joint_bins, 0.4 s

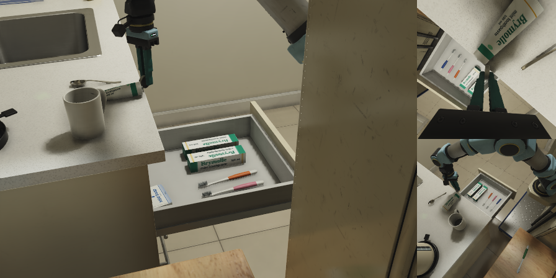R joints 33 40 -31 87 25 63 73, 516 -583 311, 2 8 -100, 59 -81 -6, 8. Torso joints 620. Camera 634 550 837, -20 -82 -54, -96 26 -3

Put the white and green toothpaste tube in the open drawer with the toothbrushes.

115 123 114 143 138 116 178 0 128
